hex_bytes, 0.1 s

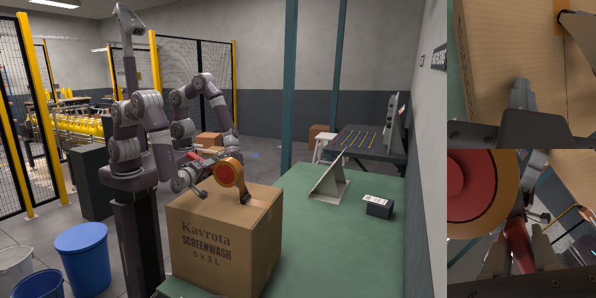R -70 362 984, 52 3 86, -47 85 25, 30. L 36 461 1054, 6 78 -63, -65 -44 -61, 0. Base. Camera 806, -1 29 96, 100 3 0

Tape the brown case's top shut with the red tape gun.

800800800800800800FFF8507E881F800800800FFF7AA800800
